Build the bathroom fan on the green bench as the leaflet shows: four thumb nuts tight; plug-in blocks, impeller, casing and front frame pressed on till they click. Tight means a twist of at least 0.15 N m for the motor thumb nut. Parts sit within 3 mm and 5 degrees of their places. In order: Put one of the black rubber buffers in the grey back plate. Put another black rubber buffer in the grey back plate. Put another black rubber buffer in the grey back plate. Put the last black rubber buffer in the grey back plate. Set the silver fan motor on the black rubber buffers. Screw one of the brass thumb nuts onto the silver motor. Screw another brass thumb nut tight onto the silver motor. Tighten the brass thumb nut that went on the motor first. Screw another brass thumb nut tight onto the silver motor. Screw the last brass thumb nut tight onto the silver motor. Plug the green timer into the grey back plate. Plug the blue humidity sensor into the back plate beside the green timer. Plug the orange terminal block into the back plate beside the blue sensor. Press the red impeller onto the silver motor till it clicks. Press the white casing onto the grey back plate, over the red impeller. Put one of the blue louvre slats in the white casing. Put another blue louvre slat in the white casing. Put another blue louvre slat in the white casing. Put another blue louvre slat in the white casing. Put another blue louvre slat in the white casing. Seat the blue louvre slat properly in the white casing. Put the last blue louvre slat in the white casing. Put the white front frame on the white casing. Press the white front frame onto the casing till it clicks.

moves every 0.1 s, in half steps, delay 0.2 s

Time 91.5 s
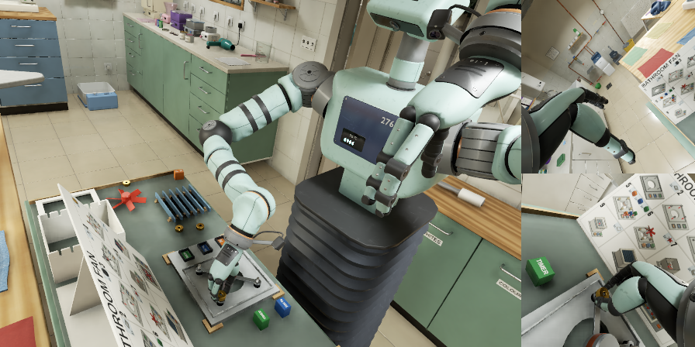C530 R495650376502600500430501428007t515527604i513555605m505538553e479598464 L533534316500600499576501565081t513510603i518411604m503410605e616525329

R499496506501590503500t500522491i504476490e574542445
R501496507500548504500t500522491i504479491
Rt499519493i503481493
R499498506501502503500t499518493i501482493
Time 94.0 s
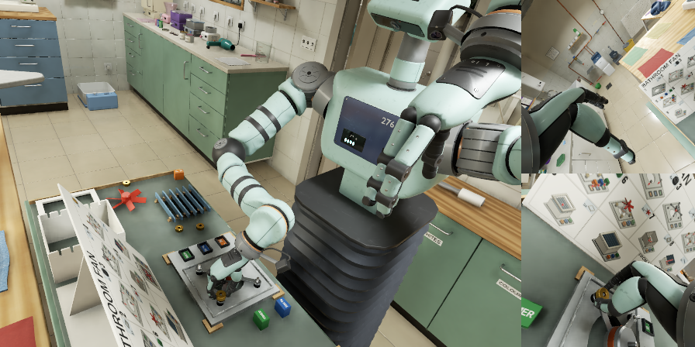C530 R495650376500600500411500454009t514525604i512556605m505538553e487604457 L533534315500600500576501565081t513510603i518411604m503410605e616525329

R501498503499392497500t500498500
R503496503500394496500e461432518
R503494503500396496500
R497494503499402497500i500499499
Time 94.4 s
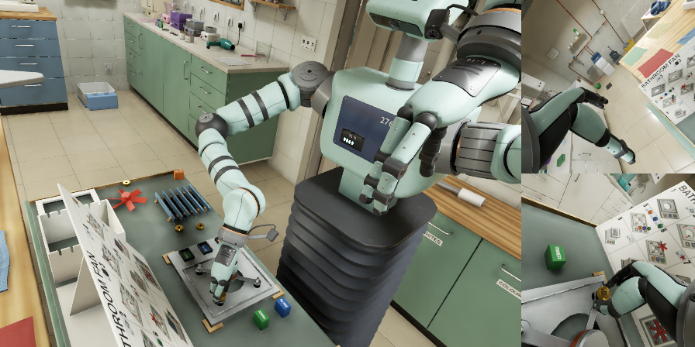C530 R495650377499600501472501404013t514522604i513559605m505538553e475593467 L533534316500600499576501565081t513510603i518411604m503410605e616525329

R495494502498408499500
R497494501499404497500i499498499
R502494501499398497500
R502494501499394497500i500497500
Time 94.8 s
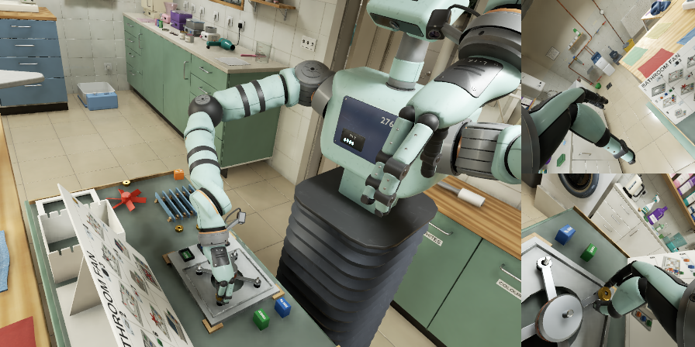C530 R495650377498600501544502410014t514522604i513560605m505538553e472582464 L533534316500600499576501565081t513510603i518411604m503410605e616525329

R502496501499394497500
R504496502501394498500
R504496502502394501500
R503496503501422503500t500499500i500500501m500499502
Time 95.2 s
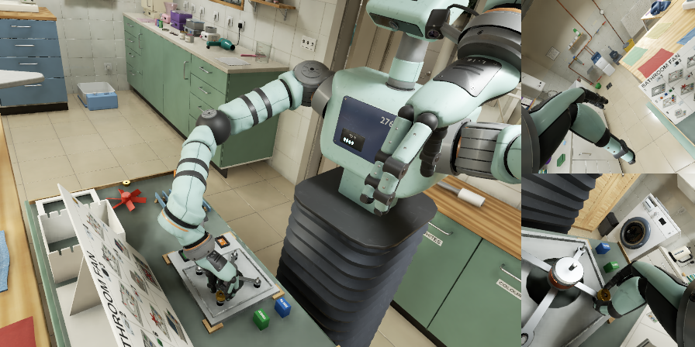C530 R495650376500600499595500468013t514522604i512558605m505538553e480587451 L533534316500600499576501565081t513510603i518411604m503410605e616525329

R502496505501464503500t499498500i500501500m500499505
Ri500501500m500499506
hold
Ri500501500m500500504
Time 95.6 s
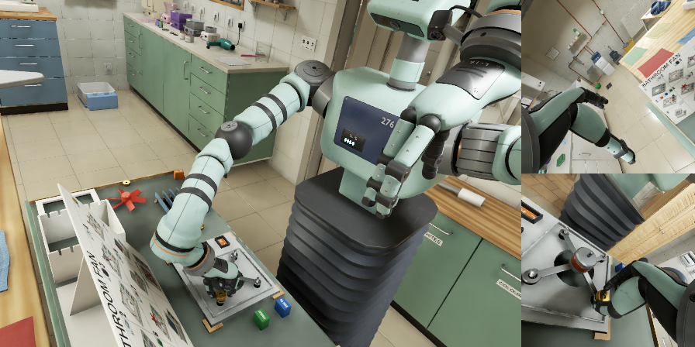C530 R495650376501600499597499523013t514521604i512557605m505537555e492585435 L533534315500600500576501565081t513510603i518411604m503410605e616525329

Rm500499503
Rt500502500i500498500m500500503
R501498503500502500500t500504500i500496500
R501498503500506500500
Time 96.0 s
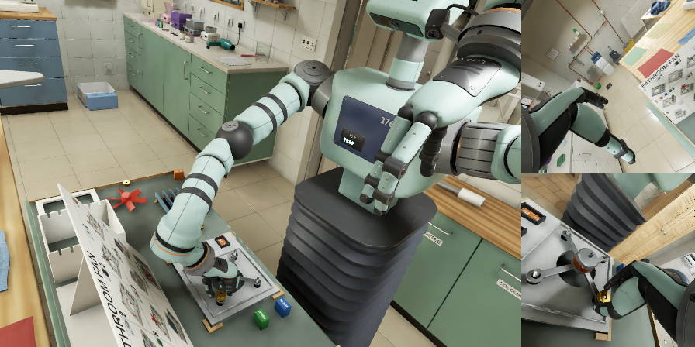C530 R495650377500600500597500523015t513520604i513559605m505536560e493585435 L533534316500600499576501565081t513510603i518411604m503410605e616525329

R500496504500514500500t500503500i500496500
R500496504500528500500t500504499i501495499
R502498505500560500500t501518494i503483494m500500498
R500498504500590500500t504532485i506470484m500500497
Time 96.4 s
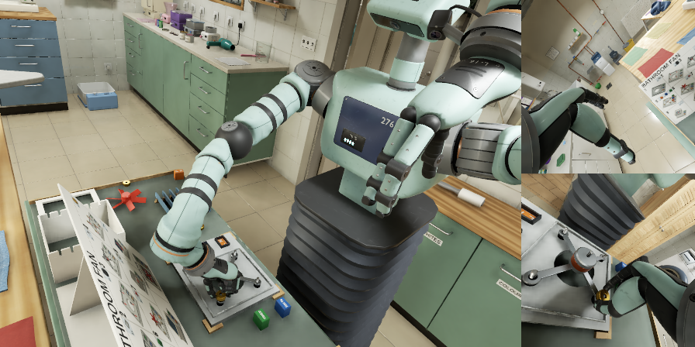C530 R495650376500600500598500518010t513523604i513555605m505536562e491586436 L533534315500600499576501565081t513510603i518411604m503410605e616525329

R499496506498602499500t506538478i507465477
R499496506498606499500t507537479i507465478m500500497
R498496504498606499500t508537479i508464477
R498496504497604501500t508534481i507466480m500500497e470482559
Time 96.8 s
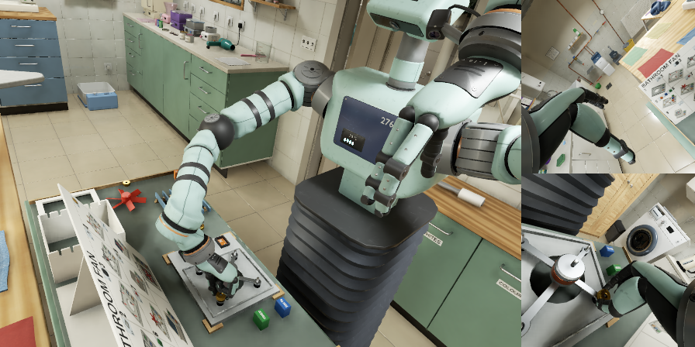C530 R495650376499600501595501469006t512526603i513553604m505536560e479588453 L533534316500600499576501565081t513510603i518411604m503410605e616525329

R498496505497598501500t507530485i506469484
R498498505498594499500t505524490i504475489m500500497
R499498506499596497500t504517493i504480492
R499498506498602499500t502512496i502484494m500500498
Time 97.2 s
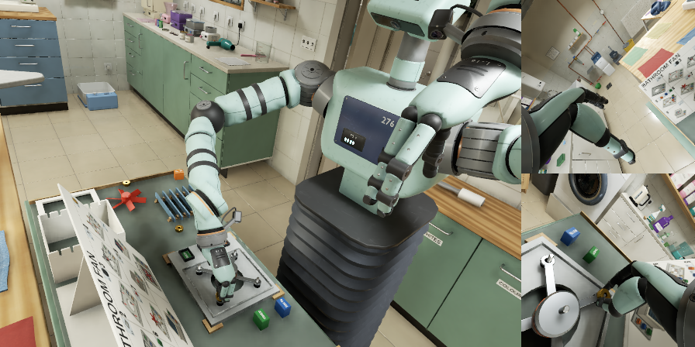C530 R495650376499600501537501407005t512527603i513554605m506537556e472585466 L533534315499600500576501565081t513510603i518411604m503410605e616525329

R500498504497606501500t503509498i499487496m500501498e529554484
R500496504498608504500t504513496i499480493
R498496504500606504500t503519493i503475490
R498498504501606503500t501517493i504477490
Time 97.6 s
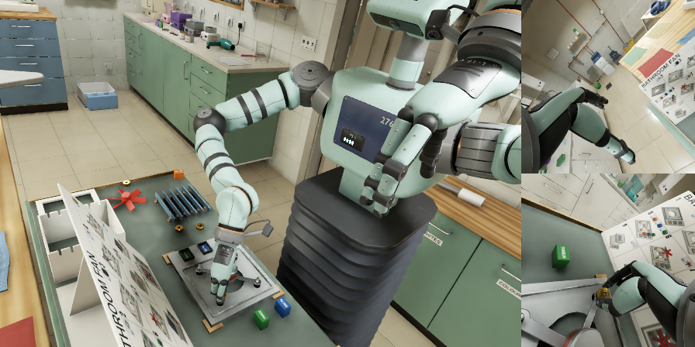C530 R495650376502600500464501407006t513528603i514555605m506537554e475593467 L533534316500600499576501565081t513510603i518411604m503410605e616525329

R500498504501606503500t500515494i503480492
R500496504501604503500e580546437
R502496505501570503500t502522491i502477490
R502498505501526503500t501523490
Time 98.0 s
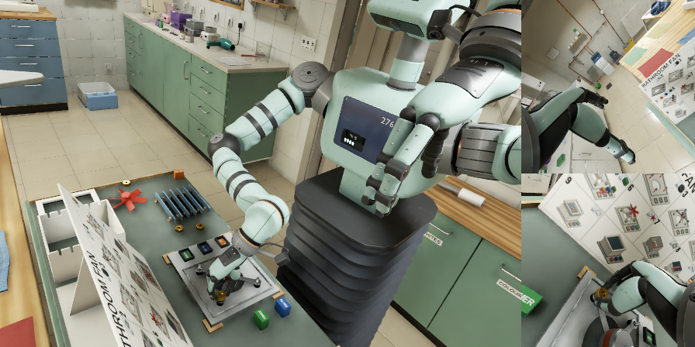C530 R495650376501600500412501452006t515527604i516554605m506538553e488605456 L533534315500600499576501565081t513510603i518411604m503410605e616525329

R501496507501506503500t500522491
R499496506
Rt499520492i504479491
R501496503500500500500t499519493i504480492
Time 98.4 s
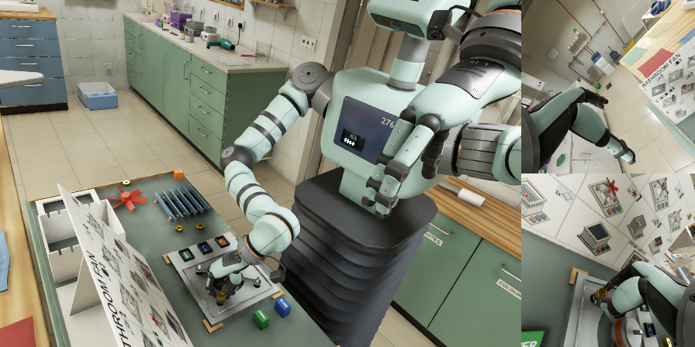C530 R495650376500600500400500491006t516527604i513553605m506538553e496609451 L533534315500600500576501565081t513510603i518411604m503410605e616525329

hold
hold
Ri500479491
hold
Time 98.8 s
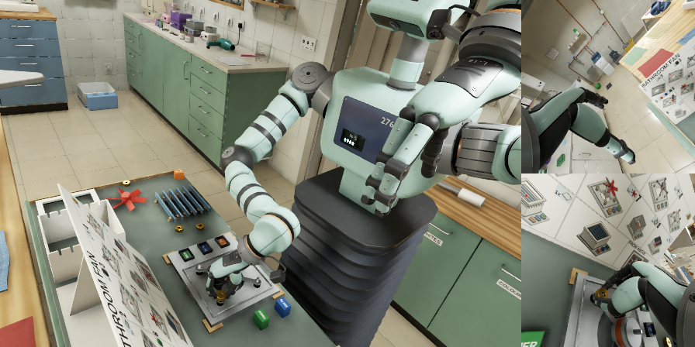C530 R495650376500600499400500491006t515526604i517553605m506538553e496609450 L533534316500600499576501565081t513510603i518411604m503410605e616525329

R501496503500498500500t503515495i496483493
R500496504500492500500t504505499i494493498
R500498504500480500500t504499500i498502500
R499498506500446500500t503499500i501502500
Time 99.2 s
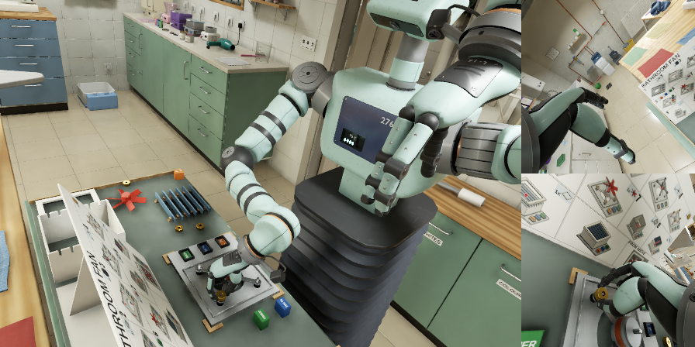C530 R495650376500600500400500491004t509527603i524550605m506538553e496608450 L533534316500600499576501565081t513510603i518411604m503410605e616525329

R499498506500412500500t502498500i501502500
R499498506500396500500t501498500i500502500e425444557
R500496504500394500500
R501496503501392498500
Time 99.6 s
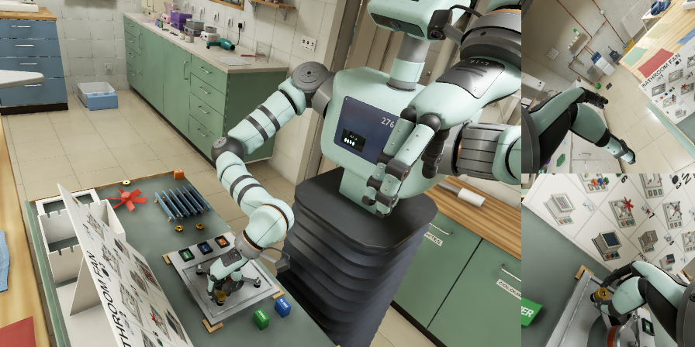C530 R495650376500600500411500454010t513525604i520556606m506538553e487604457 L533534316500600499576501565081t513510603i518411604m503410605e616525329

R502496501501392498500
R501496503499392497500i500498500
R500496504500394496500e471420492
R497494503499404497500
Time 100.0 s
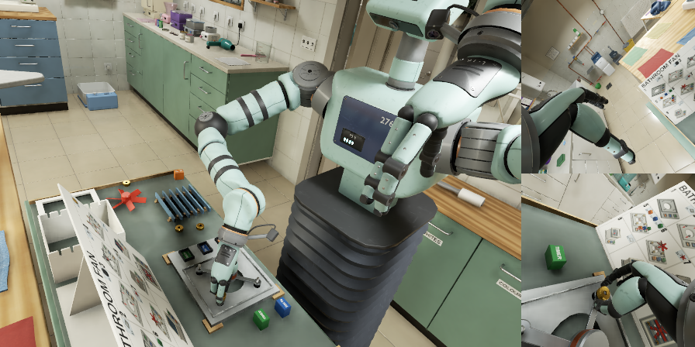C530 R495650377499600501472501404012t513523604i520558606m506538553e475592467 L533534316500600499576501565081t513510603i518411604m503410605e616525329

R494492499498414499500
R496494498501410498500
R500496500499400497500i499499499
R504496502500394496500
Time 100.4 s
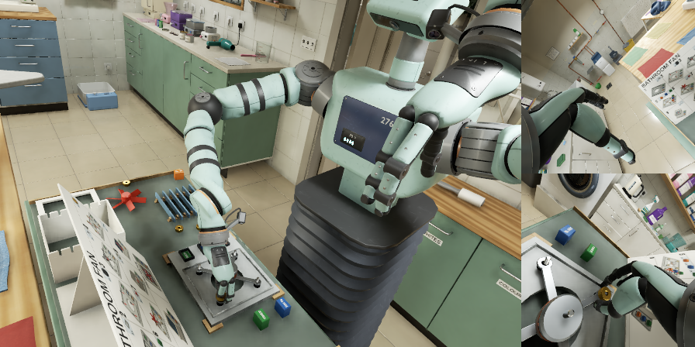C530 R495650377498600501543501410012t513523604i520557606m506538553e471580464 L533534316500600499576501565081t513510603i518411604m503410605e616525329

R504496502501394498500
R504496502501394498500i500499500
R502494501500392500500t500499500i500500501
R504494502500416500500t499497500i497501500m500499504
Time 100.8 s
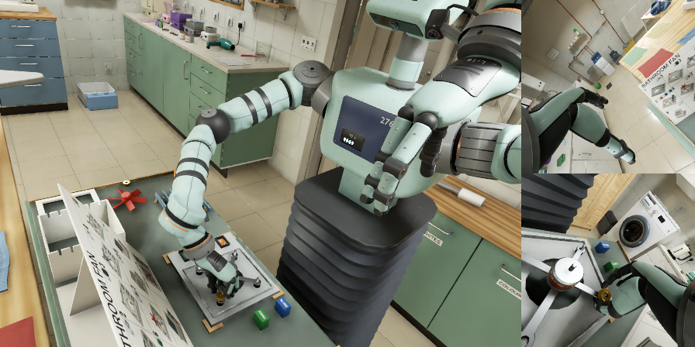C530 R494650377499600500594501466011t513523604i519556605m506538553e479586451 L533534316500600499576501565081t513510603i518411604m503410605e616525329

R505496504502460501500i497502500m500500505
Ri496502500m500500506
Rt500499501m500500505
Ri497501500m500500504
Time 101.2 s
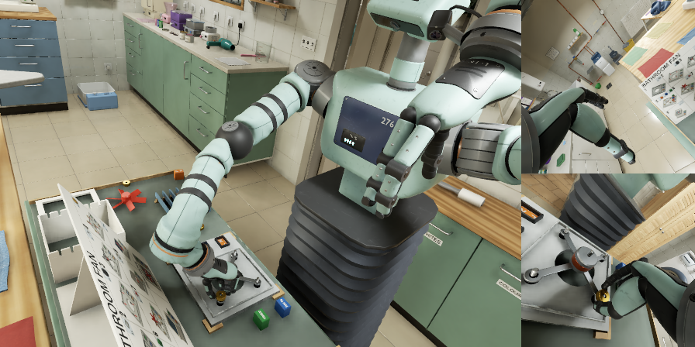C530 R495650376501600500597499522013t513521604i517557605m506537556e493585434 L533534315500600500576501565081t513510603i518411604m503410605e616525329

Rm500500503
Rt500503500i499497500
R503496503500502500500t500505499i500496499
R501496503500504500500t501519495i502482495m500500499
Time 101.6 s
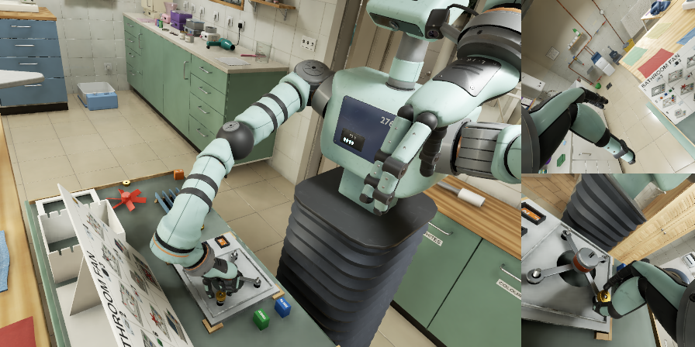C530 R495650377500600500597500523015t513520605i513559605m506537561e493585434 L533534316500600499576501565081t513510603i518411604m503410605e616525329

R500496504500512500500t500503500i500497500m499500500
R502496505500526500500t501516495i502485495m500500499
R502496505499556502500t503530486i505471485m500500497e453522562
R501496503499588502500t504535482i506467481
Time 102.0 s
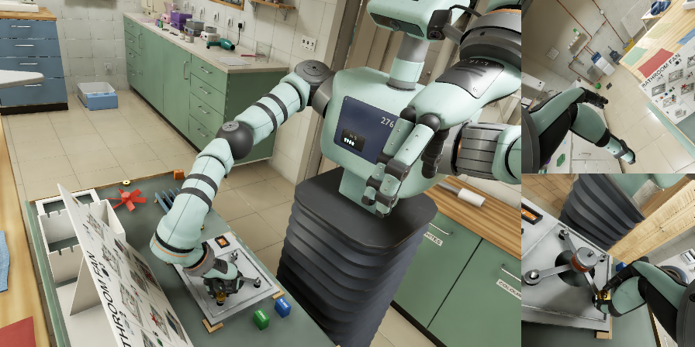C530 R495650376500600500598500518008t513524604i513553605m505537561e492585435 L533534316500600499576501565081t513510603i518411604m503410605e616525329

R499496502498602499500t503527488i504475487m500500497
R499496502496606498500t502522490i503479489m500500497
R497496501498606499500t502520491i503480490e456492579
R494496499498604499500t500513494i501485493m500500497
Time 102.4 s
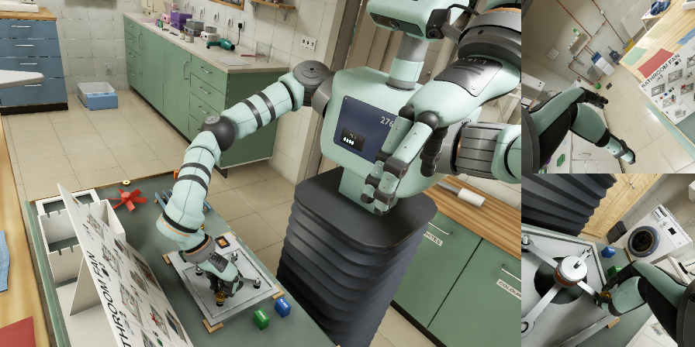C530 R495650377499600501592501462002t513529603i514550604m505537558e480590453 L533534316500600499576501565081t513510603i518411604m503410605e616525329

R491496496497600501500t499508497i501487495
R486496498497594501500t498498502i501494498m500500498
R486496502498596499500t497494504i500497500m500500498
R485496504498602499500t497492504i500500501m500501498
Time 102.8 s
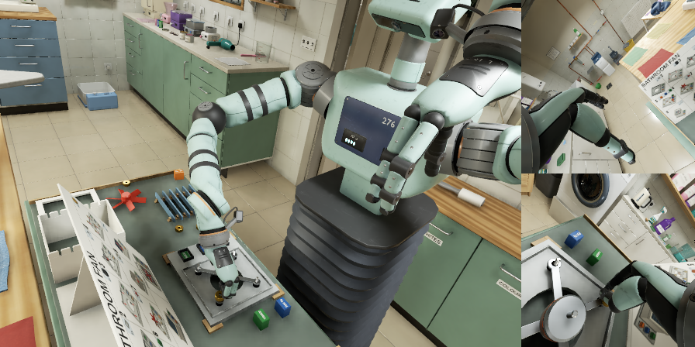C530 R497650377499600501539502408000t517541598i514546602m505537555e473586466 L534533316499600499576501565081t513510603i518411604m503410605e616526329

R483496504498606504500t496491504i499502501m500501499
R482498505498608504500i499500500m500500501
R483498508498608504500i498498499m500499503e547548457
R487500510501608503500t499498501i499494499m500499504e557548444
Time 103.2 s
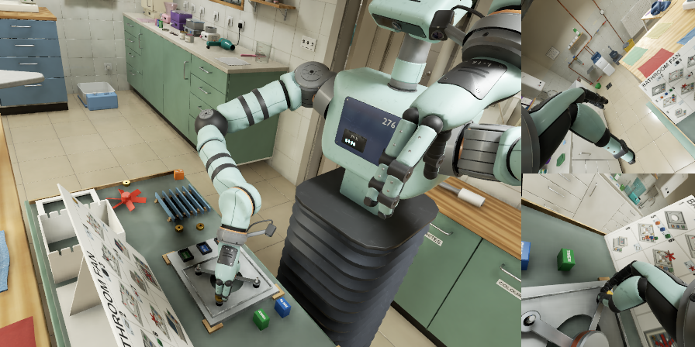C530 R497650376501600501466501406000t515534603i515550605m506538553e476594467 L533534315499600500576501565081t513510603i518411604m503410605e616525329

R491500511503608503500t497499500e573552438
R498498510503604503500i500493498m500500503e585552435
R503498508503574503500i500493499e569534452
R505500504503530503500i500495499m500500502
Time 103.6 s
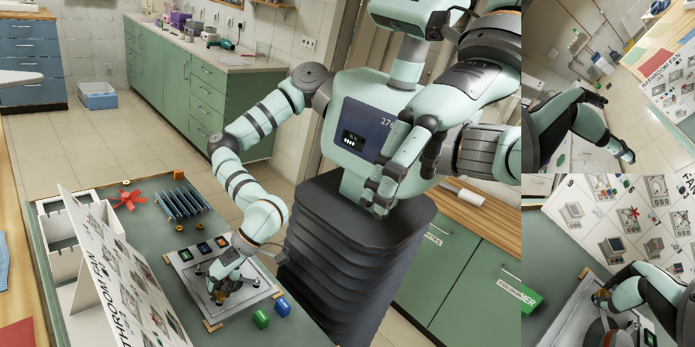C530 R495650376502600499409501459008t516526605i513556606m506537557e488605457 L532534315500600500576500565081t513510603i518411604m503410605e616525329

Rm500500502
hold
Rt500502500i501495499
R502498505502494501500t500501500i500498500
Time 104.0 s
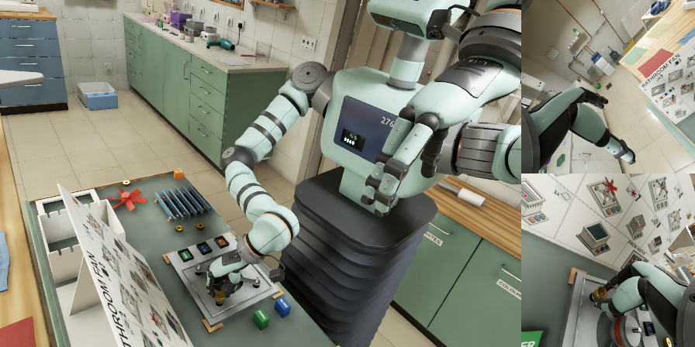C530 R495650376501600499400501491007t513526605i513555606m506537559e496609451 L533534316500600499576501565081t513510603i518411604m503410605e616525329

R502498505502486501500t500500499i500501500m500500499
R501500503502458501500t500499500
R501498503500420500500t500498500i500501500
R498498504500400500500t500497500i500502499e421446555
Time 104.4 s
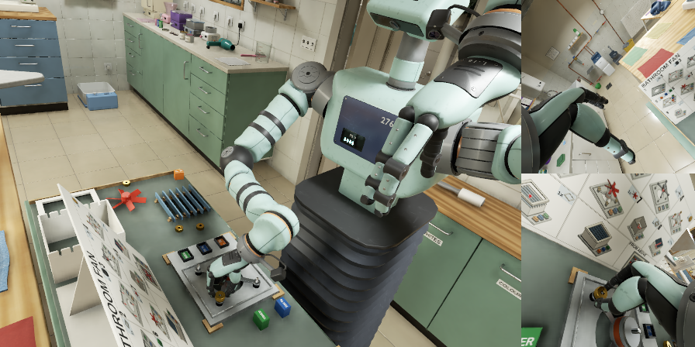C530 R495650377500600500401500486008t513526605i513556607m506537560e495609452 L533534316500600499576501565081t513510603i518411604m503410605e616525329

R498498504500394500500t500495500i500503499
R501496503501392498500i500503499m500500502
R501496503501392498500i500501499
R501496503501394498500i500499500
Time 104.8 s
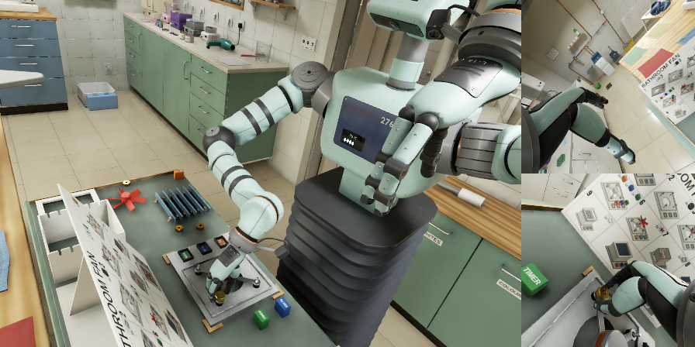C530 R495650376499600500432500427013t513523605i512560606m506537559e481599462 L533534316500600499576501565081t513510603i518411604m503410605e616525329

R500496504499396497500m500500502
R497496503499400497500i501498500
R494496499499406497500
R495494498501406498500i500497499
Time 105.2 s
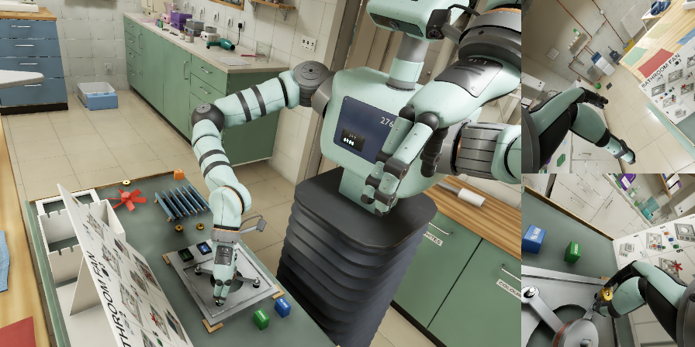C530 R495650377499600501505501400016t513520605i512561606m506536561e472586467 L533534316500600499576501565081t513510603i518411604m503410605e616525329

R500494500501400498500
R504494502499396497500
R504496502499392497500
R504496502501392498500
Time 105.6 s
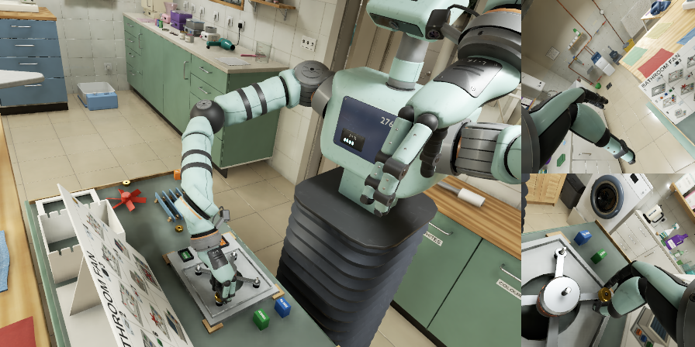C530 R494650377499600501570502429015t513520605i513559605m506536562e474585461 L533534316500600499576501565081t513510603i518411604m503410605e616525329

R504496502502394501500i500500501
R504496502502410501500
R503496503502450501500
hold
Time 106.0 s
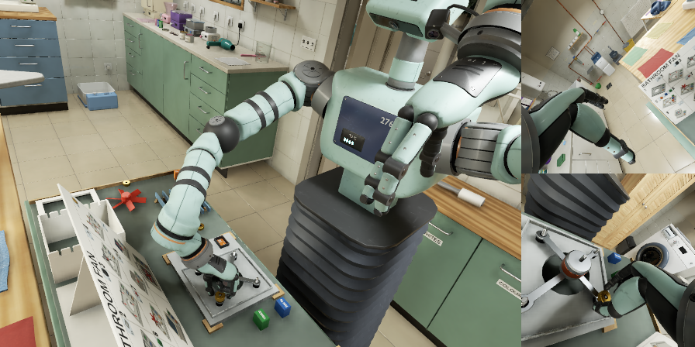C530 R494650377500600499600500491015t513520605i513558605m506536562e486586442 L533534316500600499576501565081t513510603i518411604m503410605e616525329

hold
hold
hold
R501496503500502500500t500502500i500496500
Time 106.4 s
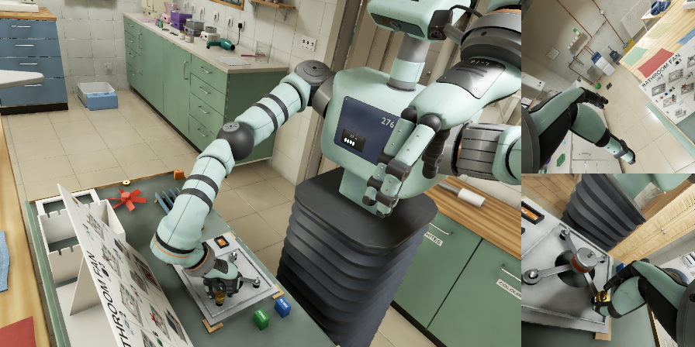C530 R495650376500600500597500523015t513520605i513559606m506536562e493585434 L533534316500600499576501565081t513510603i518411604m503410605e616525329

R501496503500504500500i500496499
R500496504500512500500t501513497i502486496m500500499
R500496504500526500500t500502500i500497500m499500500
R500498504500556500500t500507498i501494498e451504557
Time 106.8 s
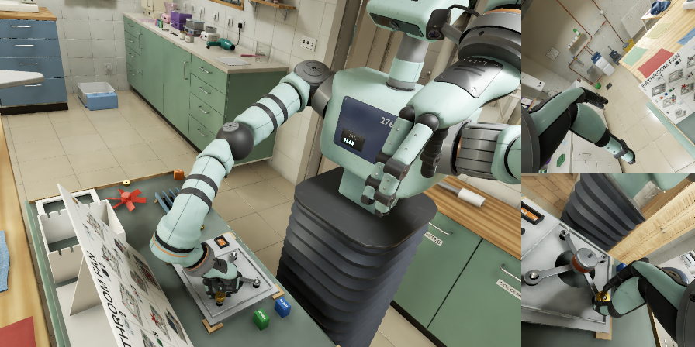C530 R495650376500600500598500521012t513521605i513556606m506536562e493585435 L533534316500600499576501565081t513510603i518411604m503410605e616525329

R500498504500588500500t502523491i503478490m500500498
R499496506498602499500t505536482i507467480m500500497
R499496506498606499500t506534483i503468481
R499496502497606501500t508534480i502467478m500500497e455478572
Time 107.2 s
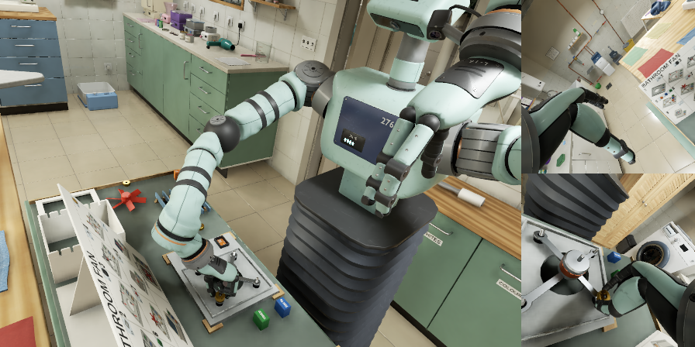C530 R495650376499600501598501480007t511525604i516552605m505536562e482586447 L533534315500600500576501565081t513510603i518411604m503410605e616525329

R496496498497604501500t509531483i504469481
R491496496498598499500t504526487i503474485m500500497
R492494492497588497500t499511496i502486493e492494523
R490496493498588499500t497504500i501493497m500500497e510554533
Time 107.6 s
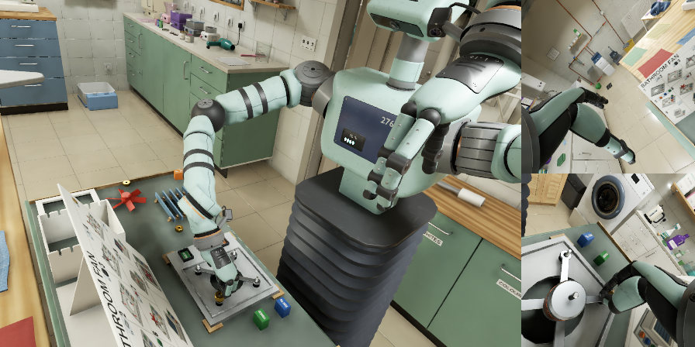C530 R496650378498600502555502417000t517540598i516541601m505537558e472582463 L534533317499600499576501565081t513510603i518411604m503410605e616526329

R487494494497598501500t495485505i498511503m500498504e521576522
R484494497497606503500i497511503m500499506
R496498505500474500500
Ri496511503m500502503
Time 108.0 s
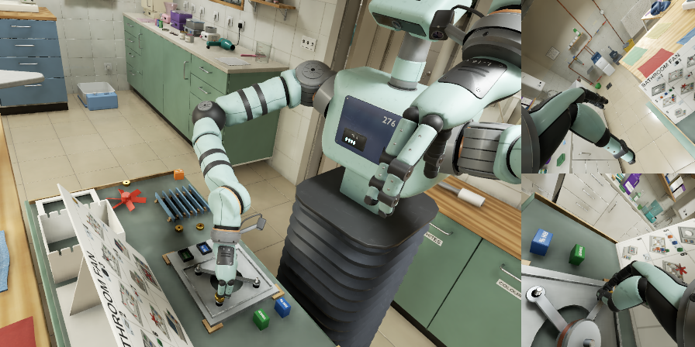C530 R497650377501600502500502400000t519538601i516542602m505536555e473589467 L534534316499600500576501565081t513510603i518411604m503410605e616526329

R490496502t499499501i497508502m500501501
Ri498507501m500501501
Ri498506501
hold
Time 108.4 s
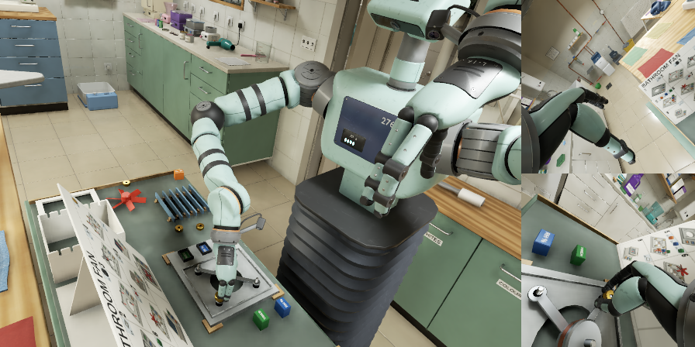C530 R497650377501600502502502400006t513525604i513552605m505536562e472587467 L532534316500600499576501565081t513510603i518411604m503410605e616526329

R503496503500500500500i499500500
hold
R499498502i500498499
Ri500497499
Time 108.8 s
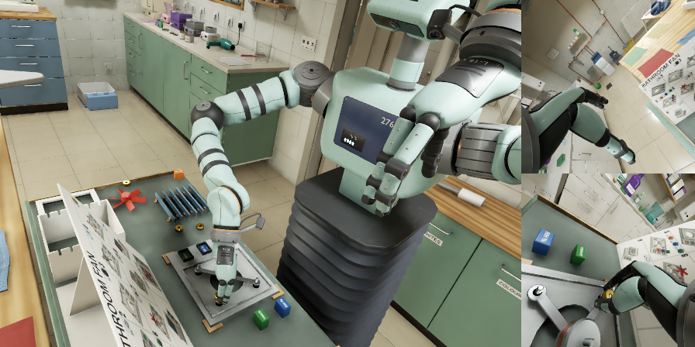C530 R497650377501600502502502400009t513526605i512558606m505537562e472587467 L533534316500600499576501565081t513510603i518411604m503410605e616526329

Ri500496499
hold
Rt500497499i500498499
Rt500492500i500505500
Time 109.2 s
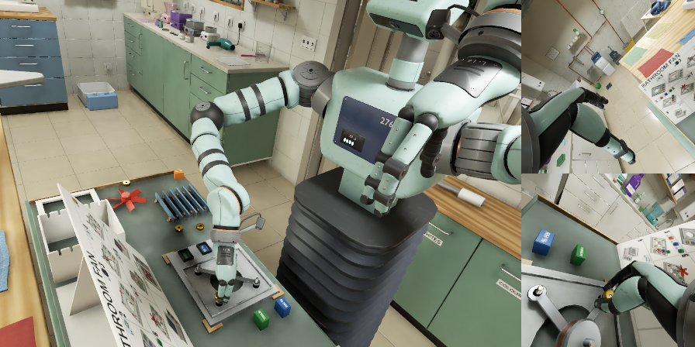C530 R497650377501600502502502400008t513526605i512556606m505537562e472587467 L533534316500600499576501565081t513510603i518411604m503410605e616526329

Rt500492500i500507500
Ri500507499
Ri500503500
hold
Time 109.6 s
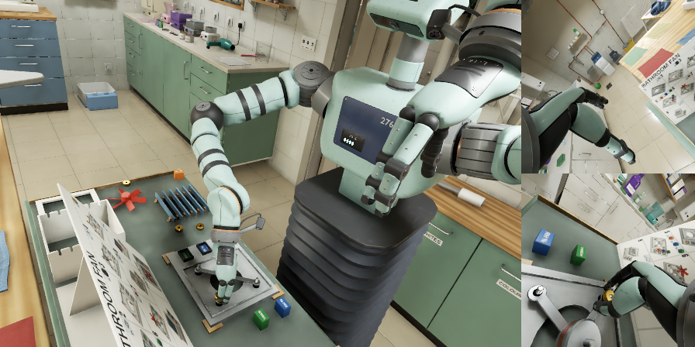C530 R497650377501600502502502400016t513520605i513559605m505537562e472587467 L533534316500600499576501565081t513510603i518411604m503410605e616526329

hold
R496496500i500499500
R488496497499500502500
R485496495497500503500
R489496495
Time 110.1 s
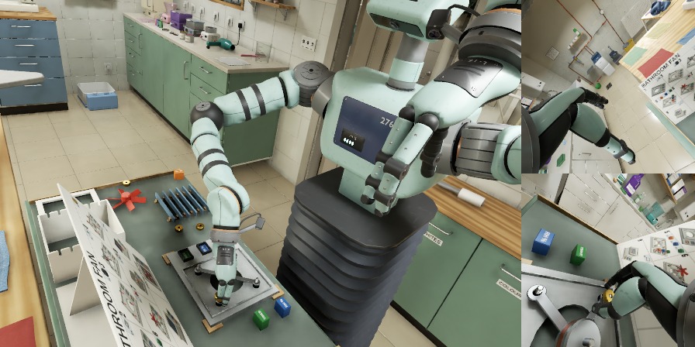C530 R497650377501600502502502400020t513517605i513562605m505537562e472587467 L533534316500600499576501565081t513510603i518411604m503410605e616526329

R492496499
R494496499499502502500
hold
hold
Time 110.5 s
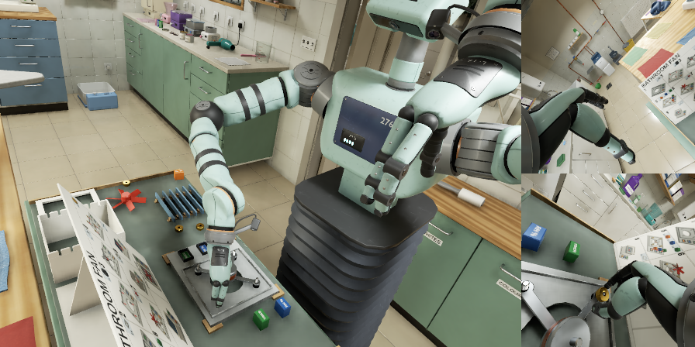C530 R494650376500600500502500400020t513517605i513562605m505537562e472586467 L533534316500600499576501565081t513510603i518411604m503410605e616526329

hold
R505496502500502500500t500505500i500495500
R508496501498506499500
R506498501498512499500t500505500i500495500
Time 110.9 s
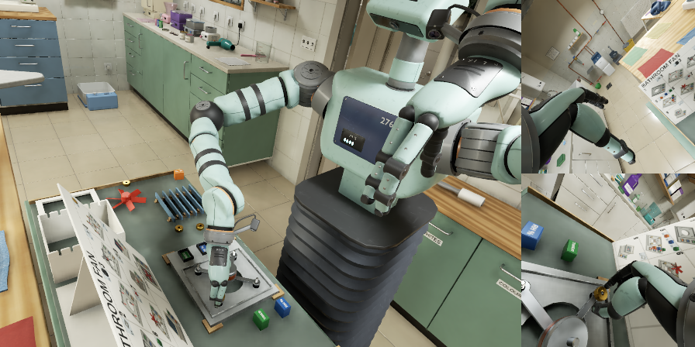C530 R493650376499600500501500400019t513517605i513562605m505537562e472586467 L533534316500600499576501565081t513510603i518411604m503410605e616526329

R504498502500522500500t500505500i500495500
R503498503500542500500t500504499i500496499
R501496503500560500500t501517494i502483494m500500498
R501498503500570500500t504531485i506470485m500500497
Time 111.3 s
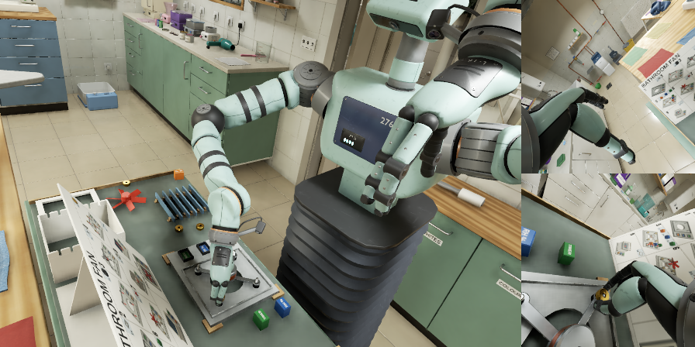C530 R494650375500600500487500401010t513523605i513556605m505537562e473588467 L533534316500600499576501565081t513510603i518411604m503410605e616526329

R501496503499572502500t506539478i508462477
R502496501499572502500m500500497
R502496501499570502500t506538478i508463477e537530460
R501496503499572502500t506536479i507466479m500500497
